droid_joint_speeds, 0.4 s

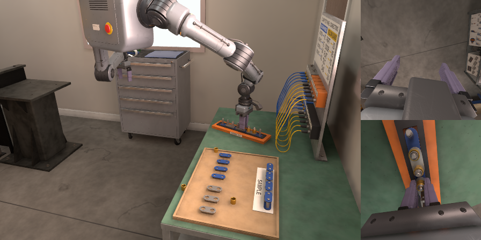R joints 40 52 -67 73 -62 -21 8, 435 -403 888, 0 0 -100, -100 -4 0, 18. L joints 2 5 35 103 10 -107 -44, 361 500 1008, 0 0 -100, 0 -100 0, 94. Torso joints 633. Base. Camera -777 -1092 1539, 66 63 -41, 68 -73 -2

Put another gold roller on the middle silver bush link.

[-0.01, -0.01, 0.00, -0.03, 0.02, 0.00, -0.02, 0.68, 0.00, 0.00, 0.00, 0.00, 0.00, 0.00, 0.00, 0.00, 0.000, 0.000, 0.000, 0.000]
